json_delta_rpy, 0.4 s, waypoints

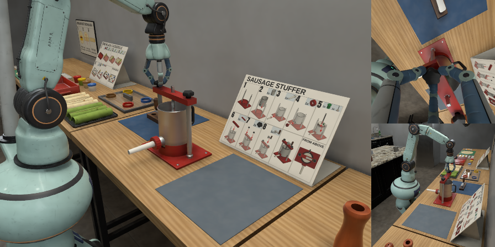R 416 29 265, 0 0 -100, 53 -85 0, 31, tips 0 -25 145, 19 9 145, -20 13 146. Base. Camera -196 -913 566, 57 72 -40, 78 -62 -3

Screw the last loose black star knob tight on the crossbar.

{"arm": {"position": {"x": -2.6, "y": -0.9, "z": 0.0}, "rotation": {"roll": 0.1, "pitch": -0.3, "yaw": -1.6}, "grip": 0.11, "thumb": {"thumb_x": 0.0, "thumb_y": 24.1, "thumb_z": -12.0}, "index": {"index_x": -29.3, "index_y": -5.6, "index_z": -16.5}, "middle": {"middle_x": 21.1, "middle_y": -29.9, "middle_z": -20.0}}, "base": {"forward": 0.0, "left": 0.1, "turn_left": 0.0}}
